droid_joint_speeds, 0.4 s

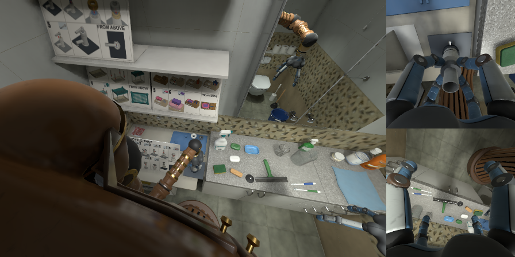R joints 105 76 -99 133 74 -93 -61, 389 -507 478, 0 0 -100, 0 100 0, 195, tips 0 -110 179, 109 0 179, 0 109 179, -109 0 179. L joints -6 -16 3 113 1 -97 155, 411 230 150, 0 0 -100, 89 -46 0, 48, tips 0 34 179, 34 0 179, 0 -33 179, -33 0 179. Torso joints 687. Base. Head 33 54. Camera 94 36 1122, 49 32 -81, 54 -84 0

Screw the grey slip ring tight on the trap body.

[0.00, 0.00, 0.00, 0.00, 0.00, 0.00, 0.00, 0.00, 0.000, 0.000, 0.000, 0.000, 0.000, 0.000, 0.000, 0.000, 0.000, 0.000, 0.000, 0.000, 0.00, 0.00, 0.00, 0.00, 0.00, 0.00, -0.02, 0.85, 0.000, -0.056, -0.035, -0.075, -0.001, -0.051, 0.000, 0.073, -0.050, 0.073, 0.000, -0.050, 0.000, 0.000, 0.000, 0.000, 0.00, 0.00]
